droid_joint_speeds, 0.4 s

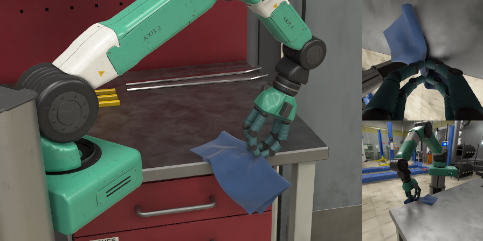R joints 24 57 81 8 67 12, 503 -158 903, -34 29 -90, 69 -58 -44, 0, tips 18 -3 146, 18 12 145, -18 13 145, -18 -2 145. Torso joints 858. Camera -613 -727 1533, 75 52 -41, 56 -83 -3

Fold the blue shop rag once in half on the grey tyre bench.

[0.00, 0.00, 0.00, 0.00, 0.00, 0.00, 1.00, 0.000, 0.000, 0.000, 0.000, 0.000, 0.000, 0.000, 0.000, 0.000, 0.000, 0.000, 0.000, 0.000]
